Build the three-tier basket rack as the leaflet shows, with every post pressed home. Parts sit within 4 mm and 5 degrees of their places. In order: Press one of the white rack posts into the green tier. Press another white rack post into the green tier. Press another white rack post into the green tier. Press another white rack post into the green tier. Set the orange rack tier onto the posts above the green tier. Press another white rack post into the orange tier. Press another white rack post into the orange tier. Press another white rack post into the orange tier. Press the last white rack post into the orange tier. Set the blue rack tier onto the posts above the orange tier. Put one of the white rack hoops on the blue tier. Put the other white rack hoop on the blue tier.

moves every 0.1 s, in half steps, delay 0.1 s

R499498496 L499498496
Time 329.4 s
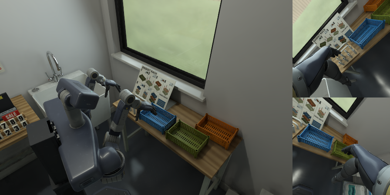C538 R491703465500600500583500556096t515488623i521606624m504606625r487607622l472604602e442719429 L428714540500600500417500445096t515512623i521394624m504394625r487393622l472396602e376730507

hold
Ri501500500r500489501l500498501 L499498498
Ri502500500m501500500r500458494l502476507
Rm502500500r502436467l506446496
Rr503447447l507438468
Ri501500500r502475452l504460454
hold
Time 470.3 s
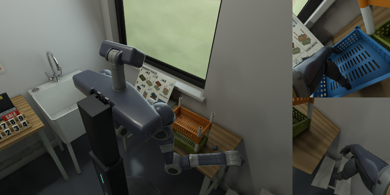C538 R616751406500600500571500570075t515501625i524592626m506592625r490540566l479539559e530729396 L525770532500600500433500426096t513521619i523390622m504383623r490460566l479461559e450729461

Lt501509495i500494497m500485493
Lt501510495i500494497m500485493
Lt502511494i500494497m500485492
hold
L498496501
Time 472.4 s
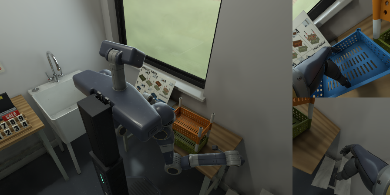C538 R616751407500600500571500570075t515501625i524592626m506592625r490540566l479539559e530729396 L518759535507600494433500426096t513517621i523381618m505376621r490460566l479461559e447730463

L467466514499500498500
L481462507
L492454502e547490491
L499442498e564486490
L501430496e569482495
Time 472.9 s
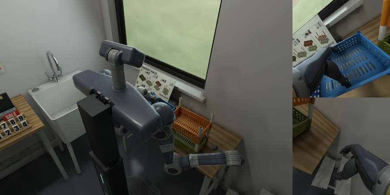C538 R616751407500600500571500570075t515501625i524592626m506592625r490540566l479539559e530729396 L512748538509599493433501426096t513517621i523381618m505376621r490460566l479461559e452729463

L499418496e578476502
L495408497e584468509
L495402497e589462518
L498402499e586456525
L503402495e583450528
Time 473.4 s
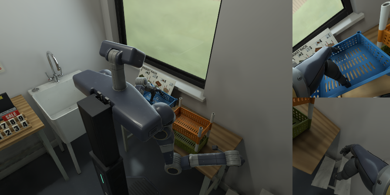C538 R616751407500600500571500570075t515501625i524592626m506592625r490540566l479539559e530729396 L512725537509599493433501426096t513517621i523381618m505376621r490460566l479461559e473722465

L511402487e576446526
L520408475e565446517
L529416464e554448505
L541430453e546450478
L550446444e540444443
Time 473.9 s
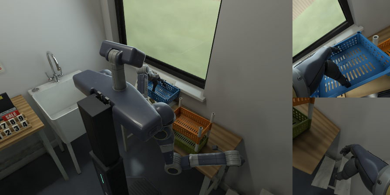C538 R616751407500600500571500570075t515501625i524592626m506592625r490540566l479539559e530729396 L516702533509599493433501426096t513517621i523381618m505376621r490460566l479461559e492708470

L558466433e524448412
L562484428e504464412
L564492427e489486432
L565494429500500500500e486496452
L565496429e485498463
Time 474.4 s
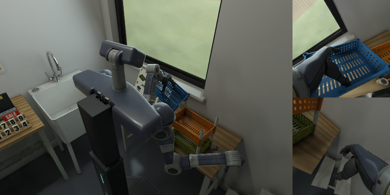C538 R616751406500600500571500570075t515501625i524592626m506592625r490540566l479539559e530729396 L533692514509599493433501425096t513517621i523381618m503376621r490460566l479461559e496697450

L562496428e486496467
L562494428e491492469
L564492427e497486474
L561490430e498482478
L556492436e501482481
